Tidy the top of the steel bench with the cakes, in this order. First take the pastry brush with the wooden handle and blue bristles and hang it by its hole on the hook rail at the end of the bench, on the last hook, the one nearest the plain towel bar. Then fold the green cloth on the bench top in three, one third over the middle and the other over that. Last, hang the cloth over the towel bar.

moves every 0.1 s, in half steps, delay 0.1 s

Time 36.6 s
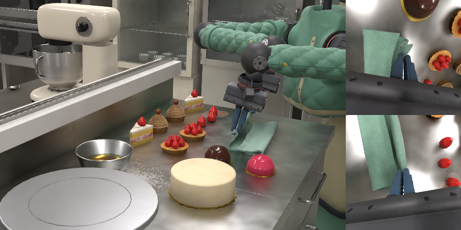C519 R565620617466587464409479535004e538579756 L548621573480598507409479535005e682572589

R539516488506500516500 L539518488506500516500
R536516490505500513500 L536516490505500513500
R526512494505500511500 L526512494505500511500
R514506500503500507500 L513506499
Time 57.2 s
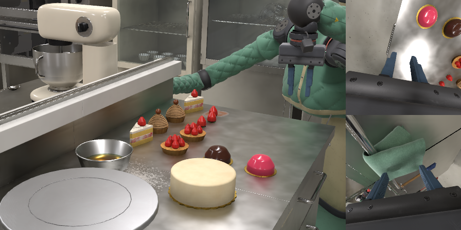C519 R485669738505539408520590539070e547663896 L583586552503600499407503536032e696571590

R507498514
R514496526
R517496536
R519492540503500499500
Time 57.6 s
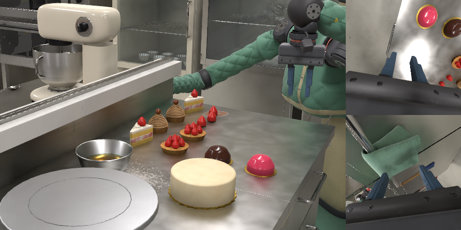C519 R487669741505539408520590539070e548663899 L583586552503600499407503536032e696571590

R521480543509500497500
R521464543516500491500
R521452541522498488500
R517444536528498487500e465432513
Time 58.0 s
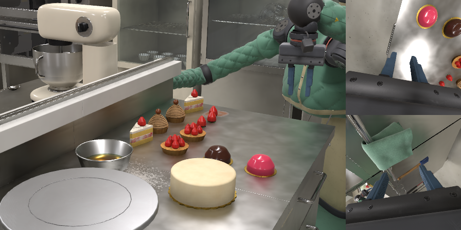C519 R491665750506545411523586545070e550656908 L583586552503600499407503536032e696571590

R517440536529500486500e462430506
R515440534529500486500
R516444533529498486500
R514448529525498488500
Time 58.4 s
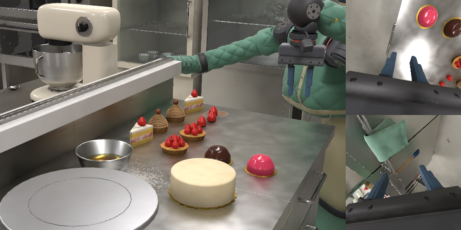C519 R495653757512562422531572562070e543641912 L583586552503600499407503536032e696571590

R513460523518500491500
R509474516512500493500
R504486508
hold
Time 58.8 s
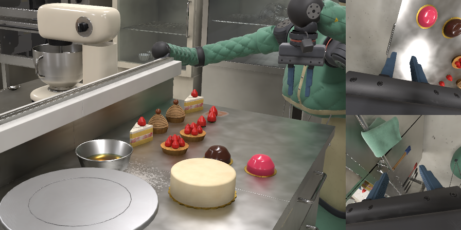C519 R497645762517571432536560572070e540634911 L583586552503600499407503536032e696571590

hold
hold
hold
R501498503
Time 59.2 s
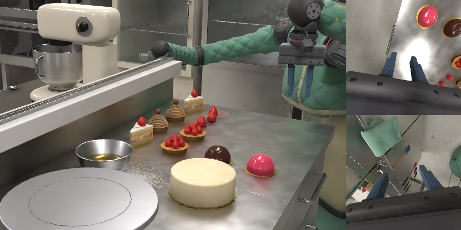C519 R497644762517572432536559572070e539633911 L583586552503600499407503536032e696571590

hold
hold
hold
hold
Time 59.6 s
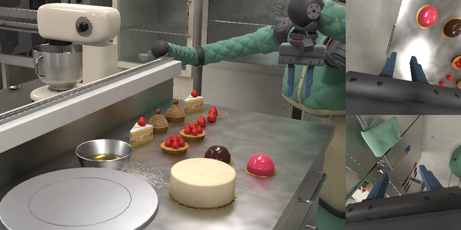C519 R497644762517572432536559572070e539633911 L583586552503600499407503536032e696571590

hold
hold
hold
hold
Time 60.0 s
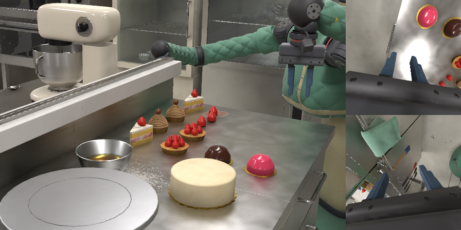C519 R497644762517572432536559572070e539633911 L583586552503600499407503536032e696571590

done
